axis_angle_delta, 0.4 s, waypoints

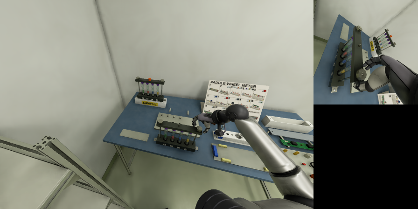R 352 -386 1057, 0 1 -100, 97 25 0, 46, tips 12 10 104, 20 69 105, 5 69 105, -8 34 55. Base. Head -24 40. Camera 127 -37 1509, 70 -31 -64, -41 -91 0

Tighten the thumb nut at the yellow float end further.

position: 0.0 0.1 0.0; rotation: -0.58 0.25 0.78 0.7; gripper: 3.2; thumb: 0.0 0.7 0.0; index: 0.0 -0.9 0.0; middle: 0.0 -0.9 0.0; ring: -0.1 0.0 0.0
base: 0.0 0.0 0.0
